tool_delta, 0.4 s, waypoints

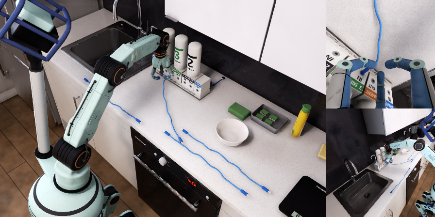R -8 1088 1324, 5 100 4, -89 2 46, 22, tips 0 -19 132, 17 10 132, -16 10 132. Base. Camera 2080, 0 71 71, 100 0 0

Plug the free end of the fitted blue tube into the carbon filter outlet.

R530491500502502554501t500500500i500500500m499501500 B500500500
